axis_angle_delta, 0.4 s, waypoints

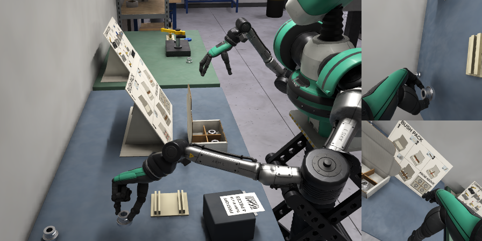R 306 -393 188, 0 0 -100, 100 0 0, 96, tips 15 -12 123, 21 106 124, 4 106 125, -13 107 122, -28 104 102. L 652 328 85, 30 42 -86, -82 58 -1, 14, tips 15 -25 124, 15 -64 125, 7 -45 64, -10 -42 56, -22 -41 51. Base. Camera 548 1037 717, -5 -88 -47, -100 6 -1

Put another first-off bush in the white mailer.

right position: 0.0 0.0 0.0
left position: -9.8 -12.6 3.3; rotation: 0.01 0.02 -1.00 14.2; gripper: 0.0; thumb: 0.2 -1.8 -0.5; index: 0.3 1.6 -0.5; middle: 0.0 0.0 0.0; ring: 0.0 0.0 0.0; little: 0.1 0.1 0.0
base: 0.0 0.0 0.0
